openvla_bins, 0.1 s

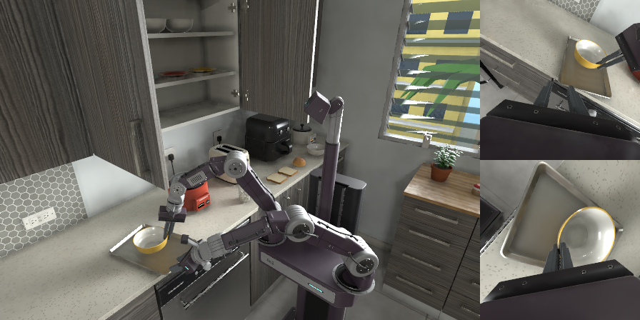R -325 338 1263, -29 88 37, -92 -15 -35, 5. L -233 386 1048, -65 46 61, 41 -46 78, 36. Camera 1802, -2 -91 -41

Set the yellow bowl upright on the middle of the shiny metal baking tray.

128 128 129 128 128 128 0 128 128 128 128 128 128 83
